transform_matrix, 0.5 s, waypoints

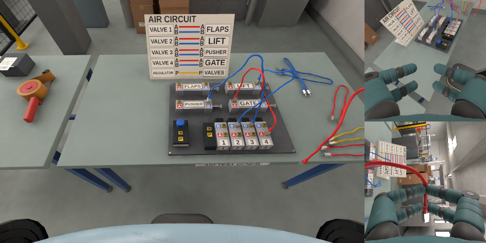R 375 -434 1375, 84 54 -6, 10 -4 99, 0, tips 19 -7 108, 19 8 108, -19 11 107, -19 -11 108. L 382 381 1241, 45 -60 -66, -86 -50 -13, 26, tips 19 21 109, 19 -21 109, -19 -21 109, -19 21 109. Base. Head 0 57. Camera 121 0 1480, 54 0 -84, 0 -100 0
right matrix: -0.531 0.097 0.842 0.375 0.843 -0.042 0.536 -0.434 0.088 0.994 -0.059 1.375; gripper: 0.000; thumb: 0.019 -0.007 0.108; index: 0.019 0.008 0.108; middle: -0.019 0.011 0.107; ring: -0.019 -0.011 0.108
left matrix: 0.253 -0.856 0.451 0.382 -0.627 -0.500 -0.598 0.381 0.737 -0.132 -0.663 1.241; gripper: 0.026; thumb: 0.019 0.021 0.109; index: 0.019 -0.021 0.109; middle: -0.019 -0.021 0.109; ring: -0.019 0.021 0.109
base: 0.000 0.000 0.000
head: 0.000 0.997

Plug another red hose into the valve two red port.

right matrix: -0.642 0.133 0.755 0.364 0.760 -0.014 0.649 -0.380 0.097 0.991 -0.093 1.379; thumb: 0.019 0.001 0.102; index: 0.019 -0.004 0.098; middle: -0.019 -0.001 0.098; ring: -0.019 0.002 0.098
left matrix: 0.254 -0.856 0.450 0.382 -0.627 -0.500 -0.597 0.381 0.736 -0.131 -0.664 1.241; index: 0.019 -0.022 0.109; middle: -0.019 -0.022 0.109; ring: -0.019 0.022 0.109
head: -0.002 0.996
